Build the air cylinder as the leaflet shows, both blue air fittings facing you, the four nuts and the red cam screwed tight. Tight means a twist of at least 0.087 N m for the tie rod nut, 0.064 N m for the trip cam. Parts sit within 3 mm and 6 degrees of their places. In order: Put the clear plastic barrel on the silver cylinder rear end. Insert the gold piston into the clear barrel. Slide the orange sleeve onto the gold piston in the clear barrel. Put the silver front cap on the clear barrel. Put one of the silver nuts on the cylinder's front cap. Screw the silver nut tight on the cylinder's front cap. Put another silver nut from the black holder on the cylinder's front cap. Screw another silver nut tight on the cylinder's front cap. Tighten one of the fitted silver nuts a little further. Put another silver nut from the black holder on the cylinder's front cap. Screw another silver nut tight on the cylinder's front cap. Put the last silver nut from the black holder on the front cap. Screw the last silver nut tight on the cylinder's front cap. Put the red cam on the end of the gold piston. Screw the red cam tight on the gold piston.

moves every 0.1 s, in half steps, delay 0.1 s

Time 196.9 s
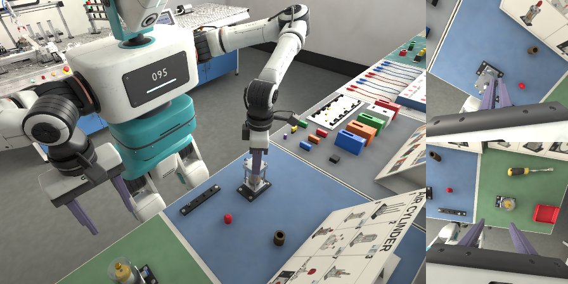C540 R431617323501600499424500435072e358554312 L522641377499600499474499403009e554554442

L503500500500614497500e500506497
L502498499500614500500
L503498498500614500500
L503498498499614498500e500508497
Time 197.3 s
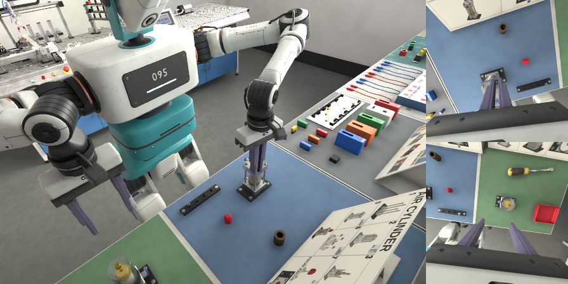C540 R431617323501600499424500435072e358554312 L522641375499600500409499458009e555556442

L503500498499596498500
L502500496499552498500
hold
hold
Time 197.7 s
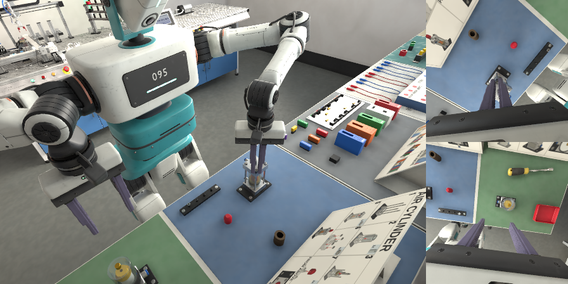C540 R431617323501600499424500435072e358554312 L521641375500600500401499512009e555558442

L500500500500500500500
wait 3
L500500500500500500515
L500500500500500500507
hold
